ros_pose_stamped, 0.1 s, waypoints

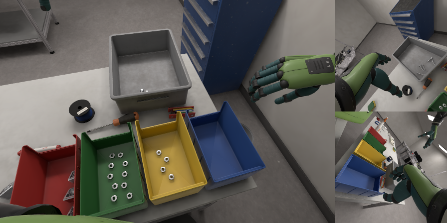R 439 -158 258, 15 26 -95, -23 95 22, 55, tips 15 12 124, 21 82 126, 4 82 125, -12 82 122, -27 84 109. L 455 320 444, 0 0 -100, -99 -15 0, 96, tips 15 12 123, 21 -106 124, 4 -106 125, -13 -107 122, -28 -104 102. Camera 120 17 590, 55 13 -82, 23 -97 0
right_pose: {position: {x: 0.4387, y: -0.1583, z: 0.2581}, orientation: {x: -0.107, y: 0.982, z: 0.124, w: 0.089}}
right_gripper: {position: 0.0551}
right_thumb: {thumb_x: 0.0150, thumb_y: 0.0117, thumb_z: 0.1244}
right_index: {index_x: 0.0209, index_y: 0.0818, index_z: 0.1256}
right_middle: {middle_x: 0.0041, middle_y: 0.0818, middle_z: 0.1254}
right_ring: {ring_x: -0.0125, ring_y: 0.0823, ring_z: 0.1218}
right_little: {little_x: -0.0271, little_y: 0.0842, little_z: 0.1089}
left_pose: {position: {x: 0.4548, y: 0.3203, z: 0.4440}, orientation: {x: 0.760, y: -0.650, z: 0.000, w: 0.000}}
left_gripper: {position: 0.0960}
left_thumb: {thumb_x: 0.0150, thumb_y: 0.0119, thumb_z: 0.1231}
left_index: {index_x: 0.0211, index_y: -0.1056, index_z: 0.1242}
left_middle: {middle_x: 0.0040, middle_y: -0.1062, middle_z: 0.1253}
left_ring: {ring_x: -0.0126, ring_y: -0.1069, ring_z: 0.1215}
left_little: {little_x: -0.0282, little_y: -0.1043, little_z: 0.1022}

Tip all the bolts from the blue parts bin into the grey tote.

right_pose: {position: {x: 0.4444, y: -0.1586, z: 0.2686}, orientation: {x: -0.059, y: 0.988, z: 0.118, w: 0.085}}
right_gripper: {position: 0.0546}
right_thumb: {thumb_x: 0.0154, thumb_y: 0.0121, thumb_z: 0.1241}
right_index: {index_x: 0.0207, index_y: 0.0819, index_z: 0.1256}
right_middle: {middle_x: 0.0040, middle_y: 0.0814, middle_z: 0.1254}
right_ring: {ring_x: -0.0129, ring_y: 0.0824, ring_z: 0.1215}
right_little: {little_x: -0.0274, little_y: 0.0835, little_z: 0.1089}
